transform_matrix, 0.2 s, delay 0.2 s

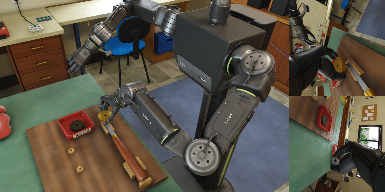R 484 -355 152, 51 -47 -72, 68 73 0, 21, tips 13 22 104, 20 56 106, 5 55 105, -8 36 47, -18 35 43. L 450 -99 76, 47 -7 -88, 9 100 -3, 48, tips 13 -9 105, 20 -69 105, 6 -69 105, -8 -35 47, -18 -36 43. Base. Camera 684 566 723, -41 -67 -62, -86 51 1
right matrix: -0.530 0.679 0.508 0.484 0.491 0.734 -0.469 -0.355 -0.691 0.000 -0.722 0.152; gripper: 0.021; thumb: 0.013 0.022 0.104; index: 0.020 0.056 0.106; middle: 0.005 0.055 0.105; ring: -0.008 0.036 0.047; little: -0.018 0.035 0.043
left matrix: -0.878 0.094 0.470 0.450 0.071 0.995 -0.067 -0.099 -0.474 -0.025 -0.880 0.076; gripper: 0.048; thumb: 0.013 -0.009 0.105; index: 0.020 -0.069 0.105; middle: 0.006 -0.069 0.105; ring: -0.008 -0.035 0.047; little: -0.018 -0.036 0.043
base: 0.000 0.000 0.000

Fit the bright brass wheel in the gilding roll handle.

right matrix: -0.530 0.679 0.509 0.484 0.491 0.734 -0.469 -0.355 -0.692 0.002 -0.722 0.152; gripper: 0.006; thumb: 0.013 0.032 0.101; index: 0.018 0.048 0.104; middle: 0.005 0.052 0.104; ring: -0.008 0.036 0.046; little: -0.018 0.034 0.044
left matrix: -0.877 0.094 0.471 0.449 0.061 0.994 -0.085 -0.098 -0.476 -0.046 -0.878 0.061; gripper: 0.033; thumb: 0.013 -0.027 0.102; index: 0.019 -0.060 0.105; middle: 0.005 -0.059 0.103
